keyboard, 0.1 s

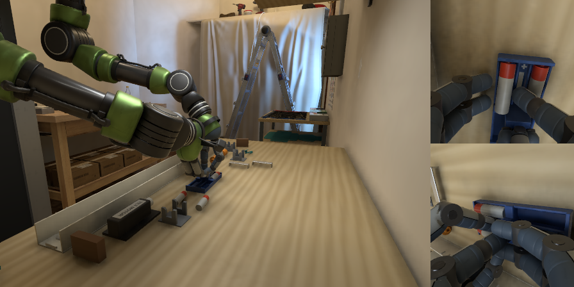R -29 203 592, 23 78 58, -28 62 -73, 0, tips 0 -4 143, 12 -1 143, -12 -1 143. L -34 221 634, -4 99 -12, 94 0 -35, 19, tips 0 18 145, 12 -18 147, -12 -18 147. Base. Camera 246, 0 22 97, 100 0 0

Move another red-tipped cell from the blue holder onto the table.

R> thumb 0 -1 1 index 0 1 1 middle 0 1 0 L> x9
